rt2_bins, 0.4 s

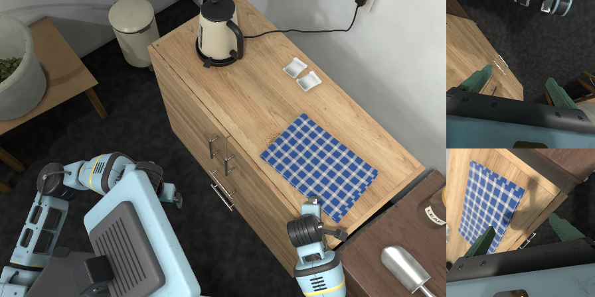R 434 -540 590, 39 -30 -87, -92 -11 -38, 110. L 426 -70 607, 0 0 -100, 0 100 0, 110. Camera 121 -319 1767, 39 7 -92, 12 -99 -2

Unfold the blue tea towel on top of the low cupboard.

0 145 117 142 79 146 186 0 128 128 128 128 128 128 0
